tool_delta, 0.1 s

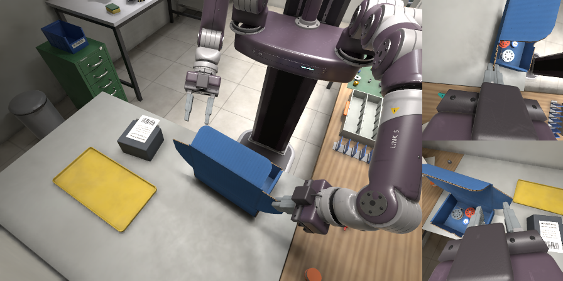R -39 471 428, -17 60 -78, -99 -12 12, 46. L 164 517 195, -45 83 34, 50 -8 86, 2. Base. Camera 710, 0 80 60, 100 0 0

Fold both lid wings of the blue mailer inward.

R494534502505492483500 L500500501500500500499 B500500500
